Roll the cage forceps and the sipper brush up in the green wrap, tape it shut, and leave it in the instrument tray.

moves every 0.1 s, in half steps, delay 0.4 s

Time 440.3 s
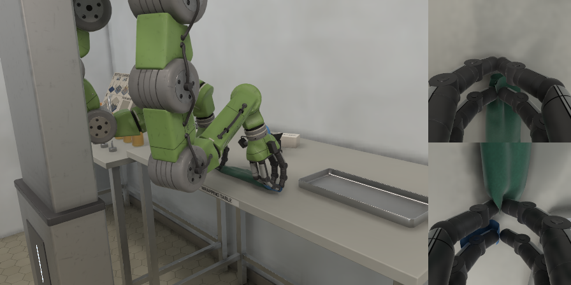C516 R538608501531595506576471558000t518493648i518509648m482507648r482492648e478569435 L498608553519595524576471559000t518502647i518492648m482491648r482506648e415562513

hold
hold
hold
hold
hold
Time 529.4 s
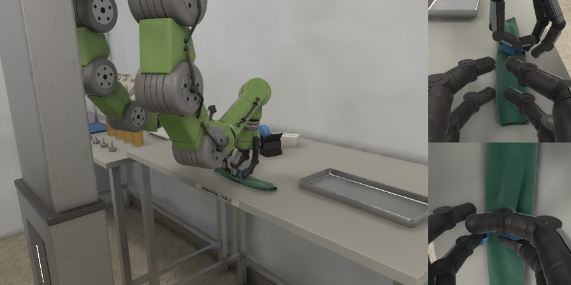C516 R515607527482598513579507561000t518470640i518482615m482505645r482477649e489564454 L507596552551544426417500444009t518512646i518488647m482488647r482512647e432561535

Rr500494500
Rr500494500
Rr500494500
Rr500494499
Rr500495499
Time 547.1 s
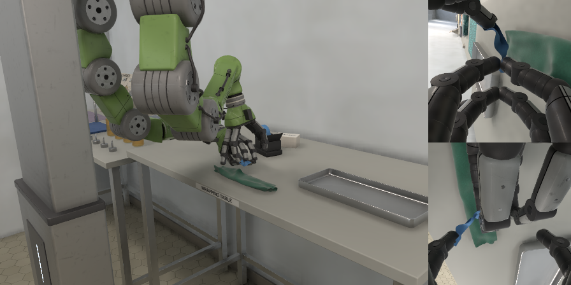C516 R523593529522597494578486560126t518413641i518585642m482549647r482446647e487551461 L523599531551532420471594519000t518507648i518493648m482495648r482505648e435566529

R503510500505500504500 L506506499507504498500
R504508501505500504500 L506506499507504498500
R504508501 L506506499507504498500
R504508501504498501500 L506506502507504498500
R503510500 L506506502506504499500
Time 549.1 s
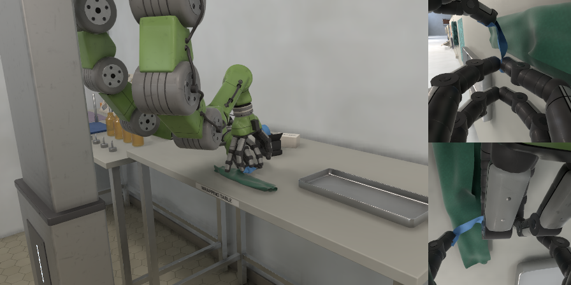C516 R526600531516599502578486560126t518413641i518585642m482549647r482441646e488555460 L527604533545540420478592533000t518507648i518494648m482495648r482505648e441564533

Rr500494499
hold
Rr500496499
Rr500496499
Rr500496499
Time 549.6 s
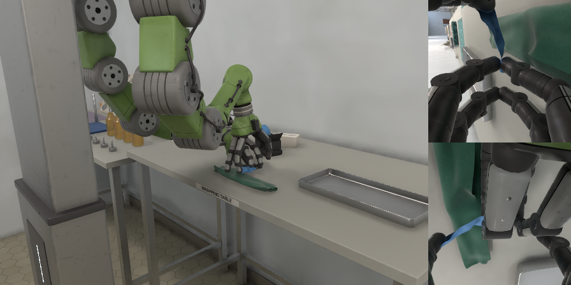C516 R526600531516599502578486560126t518413641i518585642m482549647r482430644e488555460 L527604533545540420478592533000t518507648i518494648m482495648r482505648e441564533

hold
Rr500497499
Rr500497499
Rr500497499
hold
Rr500498500
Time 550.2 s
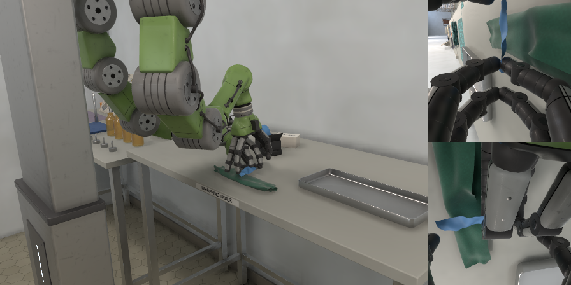C516 R526600531516599502578486560126t518413641i518585642m482549647r482424643e488555460 L527604533545540420478592533000t518507648i518494648m482495648r482505648e441564534

Rr500498500
Rr500498500
Rr500497499
Rr500497499
Rr500496499
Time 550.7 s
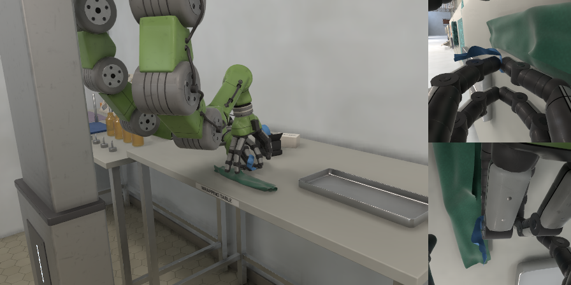C516 R526600531516599502578486560126t518413641i518585642m482549647r482420642e488555460 L527604533545540420478592533000t518507648i518494648m482495648r482505648e441564534

Rr500497499
Rr500496498
Rr500496498
hold
Rr500497499
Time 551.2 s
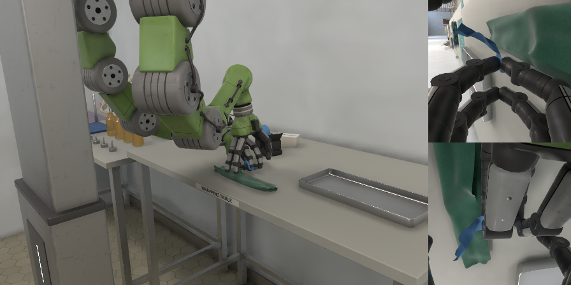C516 R526600531516599502578486560126t518413641i518585642m482549647r482416641e488555460 L527604533545540420478592533000t518507648i518494648m482495648r482505648e441564534

Rr500497499
Rr500497498
Rr500496498
Rt500501500r500497498
hold
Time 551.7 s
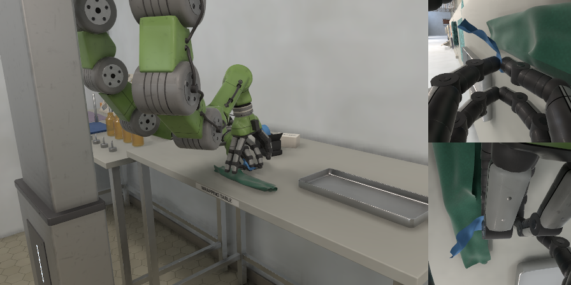C516 R526600531516599502578486560126t518413641i518585642m482549647r482410638e488555460 L527604533545540420478592533000t518507648i518494648m482495648r482505648e441564534

Rr500498499
Rt500502500r500500499
hold
hold
hold
Rr500500501
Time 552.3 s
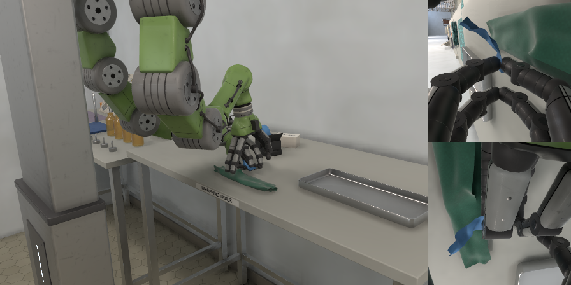C516 R526600531516599502578486560126t518415641i518585642m482549647r482405635e488555460 L527604533545540420478592533000t518507648i518494648m482495648r482505648e441564534

Rr500501501
Rr500500501
hold
hold
R500496497r500498498
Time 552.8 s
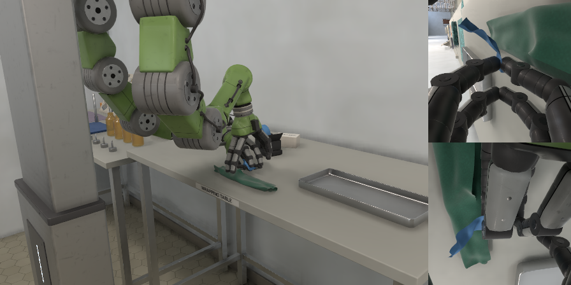C516 R526600531516599502578486560126t518416641i518585642m482549647r482405635e488555460 L527604533545540420478592533000t518507648i518494648m482495648r482505648e441564534

R500490497r500497498
R500488497502498501500
R498488496r500501500
R499488494503498500500r500501500
R498486496r500501500
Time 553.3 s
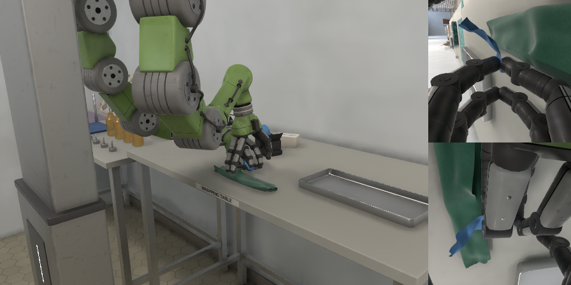C516 R526600531516599502578486560126t518416641i518585642m482549647r482405635e488555460 L527604533545540420478592533000t518507648i518494648m482495648r482505648e441564534

R500486497r500501501
R500486497500498500500
R498488496
R498488496502498501500
R498488496502498501500
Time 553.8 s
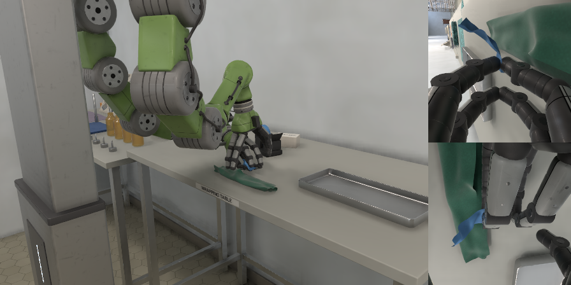C516 R526596531516599504578485561126t518416641i518585642m482549647r482404634e488555459 L527604533545540420478592533000t518507648i518494648m482495648r482505648e441564534

R500486497
R498486496500498500500
R498486496502498501500
R500488497
R500488497
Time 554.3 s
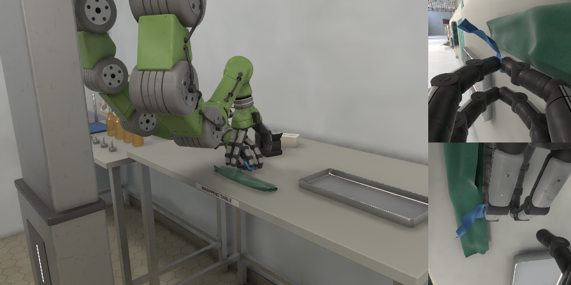C516 R526594530516599505577485563126t518416641i518585642m482549647r482405636e488554459 L527604533545540420478592533000t518507648i518494648m482495648r482505648e441564534

R500488497501498498500
R498486496
R498486496502498501500
R498486496502498501500
R501488496
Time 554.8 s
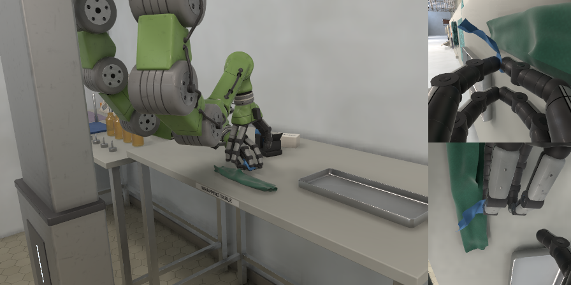C516 R526590530515599505576485563126t518416641i518585642m482549647r482405636e488553459 L527604533545540420478592533000t518507648i518494648m482495648r482505648e441564534

R500486497
R500486497502498501500
R500486497
R501488496
R498488496500498500500
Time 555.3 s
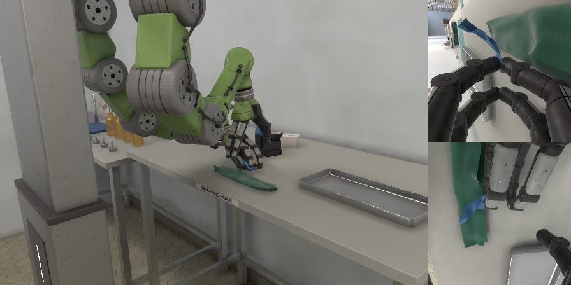C516 R526587530515599507575484564126t518416641i518585642m482549647r482405636e488552458 L527604533545540420478592533000t518507648i518494648m482495648r482505648e441564534

R498488496
R498486496503498500500
R500486497
R500486497502498501500
R500488497
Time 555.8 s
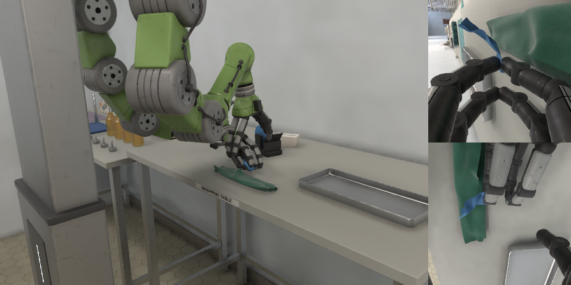C516 R526584529514599508574484566126t518416641i518585642m482549647r482405636e489551458 L527604533545540420478592533000t518507648i518494648m482495648r482505648e441564534

R500488497502498501500
R500486497
R498488496
hold
hold
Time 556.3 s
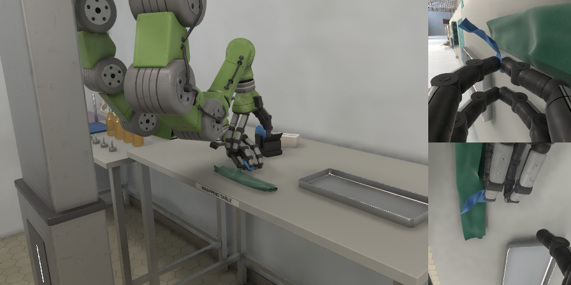C516 R526581529513599509573484566126t518416641i518585642m482549647r482405636e489550458 L527604533545540420478592533000t518507648i518494648m482495648r482505648e441564534

R498498499
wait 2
R498498499t500501501i500498501m500497500r500502501
Rt500505503i500494503m500492500r500508505
Ri500492504m500494501r500508505
Rt500508504i500492504m500495501r500508505
Ri500492504m500495501r500508505
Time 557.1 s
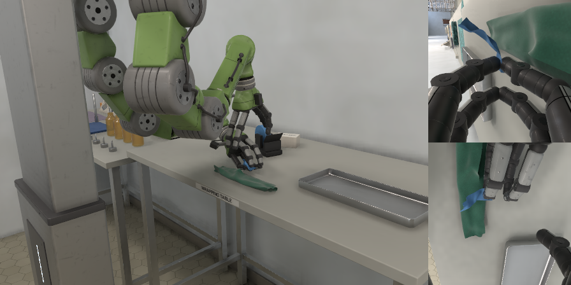C516 R526579529513599510573483567126t518416642i518585642m482549647r482406636e489549458 L527604533545540420478592533000t518507648i518494648m482495648r482505648e441564534

Rt500505502i500491503m500495501r500508504
Rt500504502i500492503m500495501r500508504
Rt500504502m500494501r500508504
Rt500504501i500495501m500494500r500508503
Rm500494500r500509504
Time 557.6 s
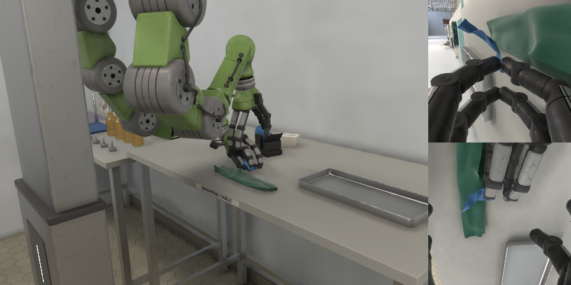C516 R526579529513599510573483567126t518425646i518574647m482541648r482417643e489549458 L527604533545540420478592533000t518507648i518494648m482495648r482505648e441564534

Rm500494500r500509503
Rt500504501i500496501m500494500r500509503
R498498499500498500500t500504501m500494500r500509503
R497498495498488499500t500504501i500496501m500494500r500509503 L498498499501502498500
R493498492497478498500t500503500m500494499r500509502 L498500499501502496500
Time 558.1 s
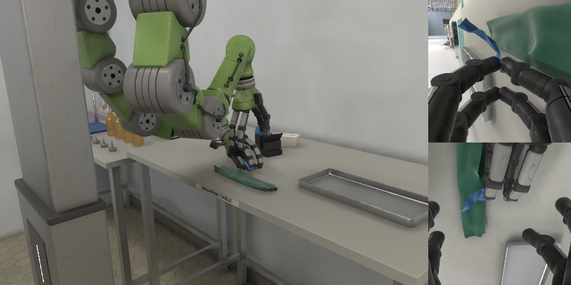C516 R526579529513599510573483567118t518431648i518565649m482532648r482430649e489549458 L527604533545540420478592533000t518507648i518494648m482495648r482505648e441564534

R492500491497472498500t500503501i500498500m500494500r500509502 L500500497502502494500
R492500491497472498500t500503500m500494499r500509501 L500500497502502494500
R492500491497472498500t500504500m500495499r500509501 L500500497504502495500
R492498491496472499500i500498500m500494499r500509501 L498500499502502497500
R492500491494470498500t500504500m500495500r500509501 L498500499501502496500
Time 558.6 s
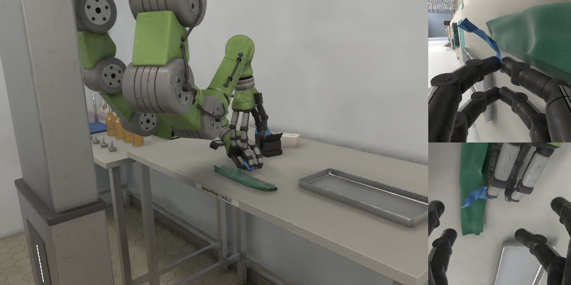C516 R525579528513599510565484574109t518436649i518561650m482524648r482442652e488548457 L527604533545539420480592534000t518507648i518494648m482495648r482505648e441564534

R492498491495472496500t500505500m500495500r500509501 L500500500502502494500
R491500493497472498500t500506500i500498500m500495499r500509500 L501500498502502494500
R492500494496472499500t500506500m500494499r500509500 L500500497504502495500
R493500492496472499500t500506500m500494499r500509500 L500500497502502497500
R492500491496472499500t500506500i500498500m500494499r500509500 L498500499502502497500
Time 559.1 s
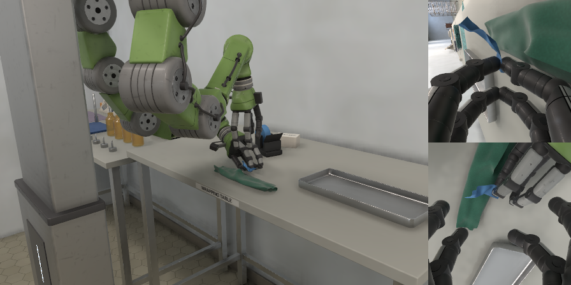C516 R523579526513599510542486590100t518442649i518558650m482515647r482457654e487547455 L528604533546539420485592536000t518507648i518494648m482495648r482505648e442564534

R491498493497472498500t500505499r500509499e496488492 L498500499502502494500e502502501
R492498494497472498500t500504499r500509499 L497500498502502494500
R493500492495472496500t500504499i500498500r500509499 L498500499502502494500
R493498492494472498500t500505499r500509499
R493500492496474499500t500505498r500509498
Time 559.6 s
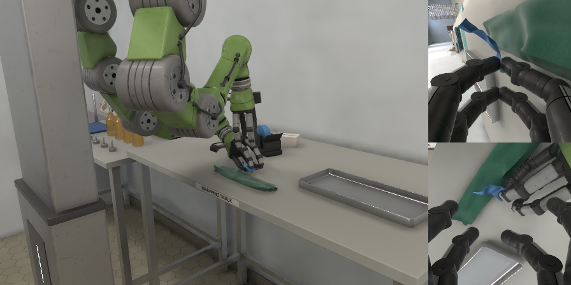C516 R522579525511599509520489597089t518451649i518556650m482508646r482469654e486546453 L528604533545539420489592538000t518507648i518494648m482495648r482505648e442564534

R494500495498478499500i500498500r500507499 L498498499501500498500
R494504495498480499500r500505498
R494504495498480499500r500504499
R494506495498480499500i500499499
R494506495497480498500i500499499r500503498
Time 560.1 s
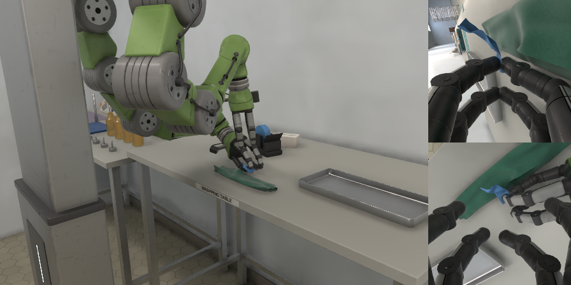C516 R520579523511599508496492600080t518459647i518554650m482506646r482482652e485544451 L528605533546538420492592539000t518507648i518494648m482495648r482505648e442564534

R495508493496480499500i500498500r500502499
R495508493497480500500i500497500r500502499
R494510495498480499500r500502499
R494512495498480499500
R494512495498478499500i500498499
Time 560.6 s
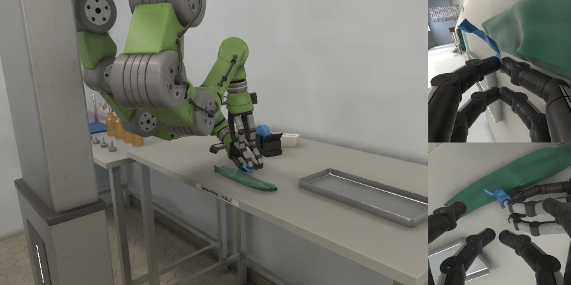C516 R519581522511599508478494597077t518459646i518552649m482506646r482488650e485544450 L528605533546538420493592540000t518507648i518494648m482495648r482505648e441564534

R495512493497480498500r500502498
R494514495497480498500i500498499
R494514495498480499500i500497499
R492516497498480499500r500502498
R495516496498480499500i500497499r500503498
